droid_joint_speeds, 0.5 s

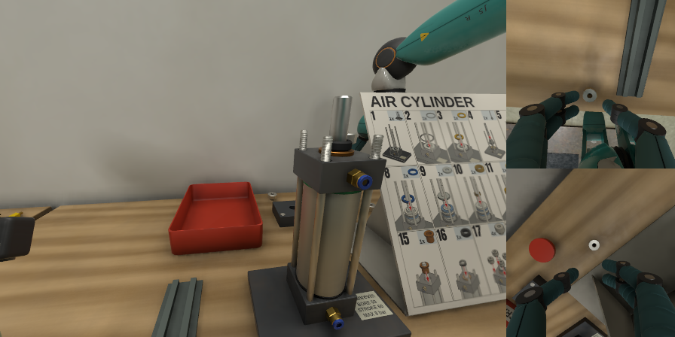R joints 100 59 -108 66 -64 70 -32, 564 -340 94, 0 0 -100, -61 -79 0, 33, tips 0 -26 145, 12 24 146, -12 24 146. L joints 85 55 -86 140 -102 78 13, 259 123 46, 1 0 -100, 0 -100 0, 32, tips 0 26 145, 12 -24 147, -12 -24 146. Torso joints 488. Base. Head -9 17. Camera 200 -14 241, 94 -14 -30, -15 -99 0

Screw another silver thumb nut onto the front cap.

[0.00, 0.00, 0.00, 0.00, 0.00, 0.00, 0.00, 0.74, 0.000, 0.000, 0.000, 0.000, 0.000, 0.000, 0.000, 0.000, 0.000, -0.05, -0.04, -0.05, -0.05, -0.08, 0.00, -0.01, 0.74, 0.000, 0.000, 0.000, 0.000, 0.000, 0.000, 0.000, 0.000, 0.000, 0.000, 0.000, 0.000, 0.000, 0.00, 0.00]
